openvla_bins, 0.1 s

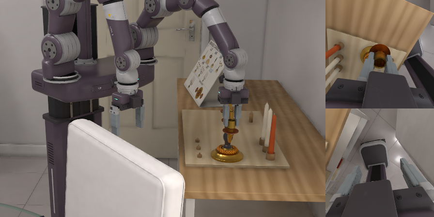R -114 62 1559, -2 95 32, -70 22 -68, 94. L 237 47 1650, -2 95 32, -99 2 -11, 28. Base. Camera 751, 2 -95 -32

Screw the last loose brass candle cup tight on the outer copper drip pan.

128 128 128 128 128 128 255 128 128 128 128 172 141 0 128 128 128
